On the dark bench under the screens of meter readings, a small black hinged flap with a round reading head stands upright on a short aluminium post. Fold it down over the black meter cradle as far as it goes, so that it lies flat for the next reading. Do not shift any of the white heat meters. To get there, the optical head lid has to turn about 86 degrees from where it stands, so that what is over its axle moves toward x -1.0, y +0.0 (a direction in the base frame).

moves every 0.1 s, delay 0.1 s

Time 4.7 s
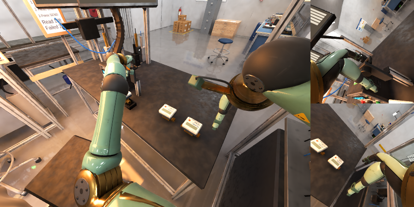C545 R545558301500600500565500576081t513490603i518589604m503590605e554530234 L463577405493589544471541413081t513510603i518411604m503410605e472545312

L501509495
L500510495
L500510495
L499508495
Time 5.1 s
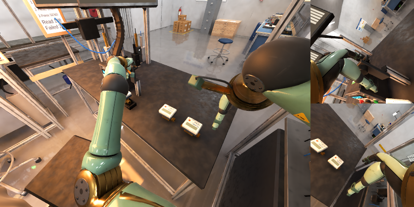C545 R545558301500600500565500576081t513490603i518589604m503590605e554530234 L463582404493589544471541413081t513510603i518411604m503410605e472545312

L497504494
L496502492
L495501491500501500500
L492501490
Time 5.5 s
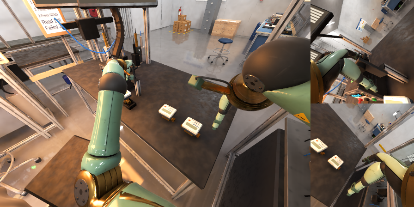C545 R545558301500600500565500576081t513490603i518589604m503590605e554530233 L462583402493589544471541413081t513510603i518409604m503410605e470543311

L491501488500501499500i500502501
L491500487500502499500
L491501487i499503501
L491501487499501500500e490496497
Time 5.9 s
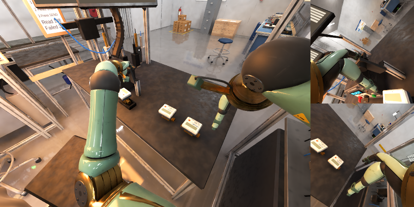C545 R544558301500600500565500576081t513490603i518589604m503590605e554530233 L458584398495589544469541414081t513510603i518410604m504410605e467540309

L491502487499502500500e489497497
L491502487500502500500e491498498
L491503487500501499500e492499498
L491504487500501499500e492500499
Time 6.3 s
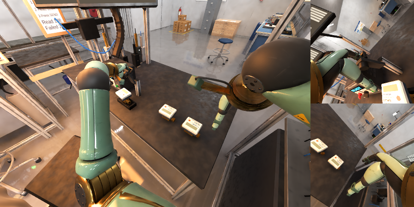C545 R545558301500600500565500576081t513490603i518589604m503590605e554530233 L454585394496590544467540415081t513510603i518411604m504409605e462537306

L491504487500502500500m500502500
L491505488500502500500
L492506489
L492506489500501500500m499503501
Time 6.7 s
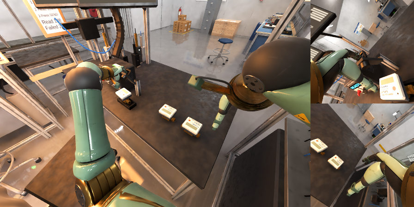C545 R545558301500600500565500576081t513490603i518589604m503590605e554530233 L451587391498590544465541415081t513510603i517411604m504409605e459536304

L492506489500502500500
L493507490500502499500
L495506492i501500500
L497503494i500499500
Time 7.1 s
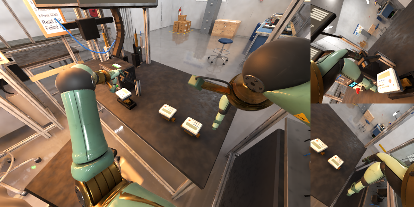C545 R545558301500600500565500576081t513490603i518589604m503590605e554530234 L448590387500590544463541416081t513510603i517412604m503410605e455536303

Lm500503500
hold
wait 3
L500501499
Lm500501500
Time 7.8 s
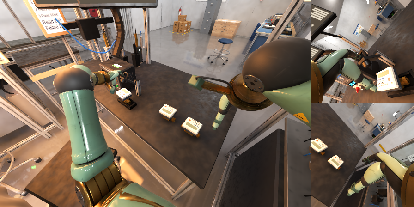C545 R545558301500600500565500576081t513490603i518589604m503590605e554530234 L447590387500590544464541416081t513510603i517411604m503411605e455536304

hold
hold
L500503496499501500500m500500501e505504505
L500506494e506504506
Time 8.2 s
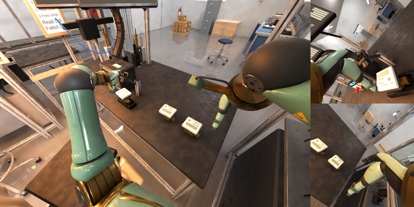C545 R545558301500600500565500576081t513490603i518589604m503590605e554530234 L447590387500590544463541416081t513510603i517411604m503411605e455536304

L499508494m501500501e503504505
L498510494500501500500e500505505
L496512493500502500500
L495512493500502500500
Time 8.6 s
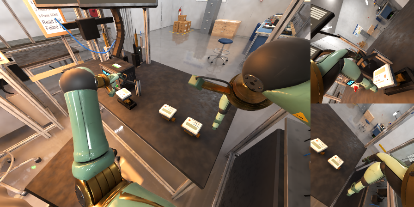C545 R545558301500600500565500576081t513490603i518589604m503590605e554530234 L446595385501590544462541417081t513510603i517411604m504410606e455538305

L494512493i501499500m500502500
L495512493499502500500
L496512494
L496513494500502499500
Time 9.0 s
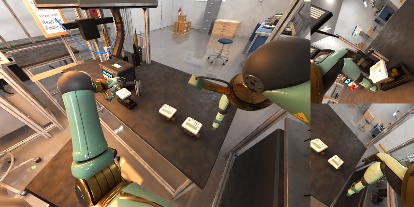C545 R545558301500600500565500576081t513490603i518589604m503590605e554530234 L444600383502590543460540418081t513510603i518410604m504410605e452540306

L497513494m500502500
L497512495500501500500i500501500
L498511495499501500500
L498510495499502500500
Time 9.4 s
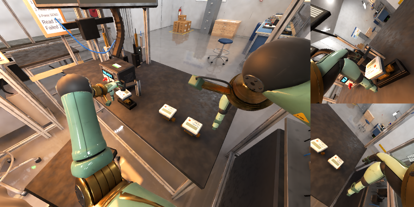C545 R545558301500600500565500576081t513490603i518589604m503590605e554530234 L443605382504590543458541419081t513510603i518410604m504410605e450542307

L499509496i499501501
L499508497500501500500
L499507498
L500506498i500502501
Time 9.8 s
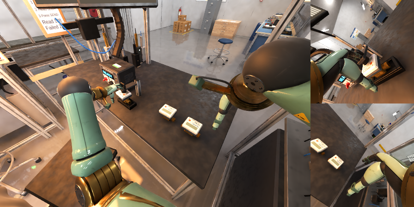C545 R545558301500600500565500576081t513490603i518589604m503590605e555530234 L442610381505590543457540419081t513510603i518410604m504411605e448545309

L500505498500501500500
L500503498
L500502498i500502501
Lm499500500
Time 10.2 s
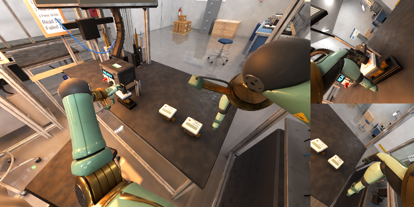C545 R545558301500600500565500576081t513490603i518589604m503590605e555530234 L442611382505590543456540420081t513510603i518410604m504411605e447546309

hold
hold
Lm500499500
Li500503501
L500501498
hold
L500501498
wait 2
L499498496m501501500
